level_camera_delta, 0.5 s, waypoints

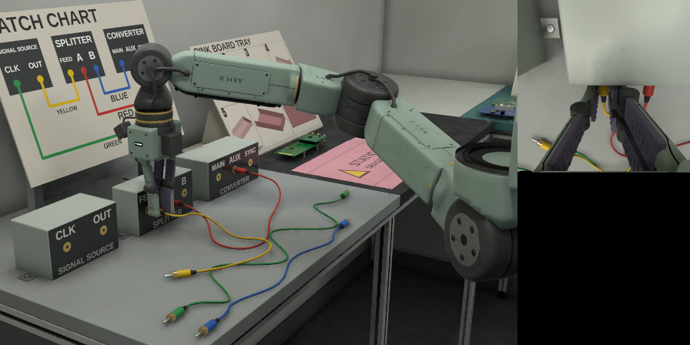R -177 431 1150, 0 100 0, 53 0 85, 11. Camera 489, 0 31 95, 100 0 0

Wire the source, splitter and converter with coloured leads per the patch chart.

R501500499500500500517
